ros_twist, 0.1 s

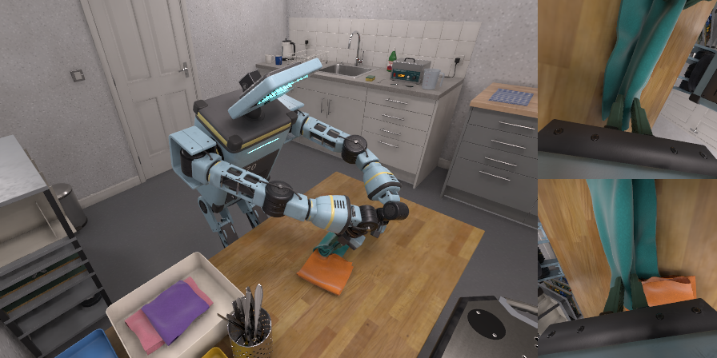R 500 24 809, -49 -8 -87, 86 14 -49, 13. L 498 175 795, -68 -12 -73, -72 -12 69, 14. Base. Camera 917 -710 1651, -61 58 -54, 71 70 -4

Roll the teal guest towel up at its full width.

right_twist: {linear: {x: 0.034, y: 0.003, z: -0.019}, angular: {x: 0.00, y: 0.00, z: 0.00}}
right_gripper: {position: 0.010}
left_twist: {linear: {x: 0.035, y: 0.003, z: -0.033}, angular: {x: 0.00, y: 0.00, z: 0.00}}
left_gripper: {position: 0.011}
cmd_vel: {linear: {x: 0.000, y: 0.000}, angular: {z: 0.00}}
